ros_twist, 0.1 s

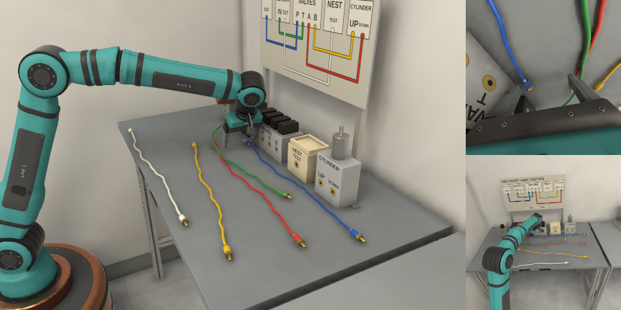R 807 -126 31, 1 42 -91, -100 3 0, 94. Camera 309 -1165 558, 37 81 -45, 90 -43 -4

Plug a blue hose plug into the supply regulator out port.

twist: {linear: {x: 0.000, y: 0.010, z: -0.026}, angular: {x: 0.00, y: 0.00, z: 0.00}}
gripper: {position: 0.094}
